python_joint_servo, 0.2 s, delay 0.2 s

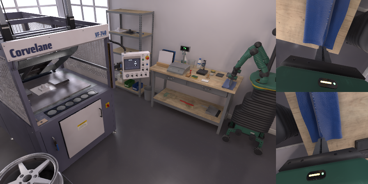R joints 2 29 12 129 -18 20 -64, 405 -144 76, 6 0 -100, 100 -1 6, 4. L joints 2 30 13 128 -20 20 -62, 408 141 74, 6 0 -100, -100 0 -6, 4. Torso joints 755. Base. Camera 164 2800 1276, 50 -70 -50, -81 -58 0
right.servo_j([0.028, 0.510, 0.206, 2.250, -0.315, 0.345, -1.122])
right.gripper.move(0.004)
left.servo_j([0.041, 0.523, 0.231, 2.235, -0.354, 0.353, -1.089])
left.gripper.move(0.004)
torso.move(0.755)
base.move(0.000, 0.000, 0.000)

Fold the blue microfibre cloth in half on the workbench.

right.servo_j([-0.068, 0.543, 0.112, 2.355, -0.370, 0.187, -1.042])
right.gripper.move(0.000)
left.servo_j([-0.064, 0.554, 0.133, 2.333, -0.411, 0.208, -1.001])
left.gripper.move(0.000)
